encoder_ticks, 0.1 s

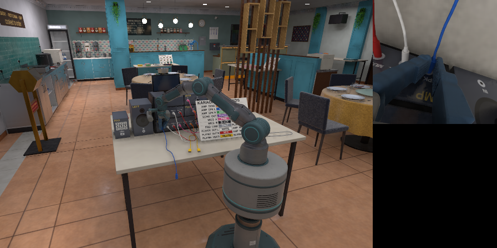R joints -41 54 64 -10 48 35, 629 474 853, 26 5 -96, -20 98 0, 9. Torso joints 107. Base. Camera -1010 592 1511, 92 -18 -36, -19 -98 -1
1583,2668,2773,1931,2599,2448,9,107,0,0,2048

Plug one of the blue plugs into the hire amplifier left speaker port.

1583,2667,2776,1930,2597,2449,21,107,0,0,2048
